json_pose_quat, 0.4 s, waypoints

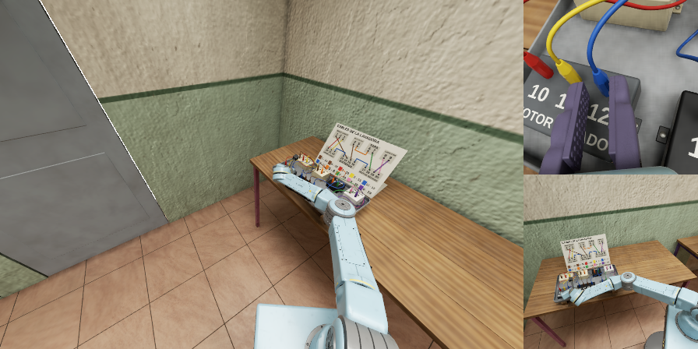R 859 53 90, 82 -41 -41, -45 -89 0, 17. Base. Camera 25 190 742, 76 5 -65, 6 -100 0
{"arm": {"position": [0.859, 0.053, 0.090], "rotation": [0.125, 0.816, -0.194, 0.531], "gripper": 0.017}, "base": [0.000, 0.000, 0.000]}

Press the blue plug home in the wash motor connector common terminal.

{"arm": {"position": [0.866, 0.050, 0.085], "rotation": [0.124, 0.816, -0.194, 0.531]}}
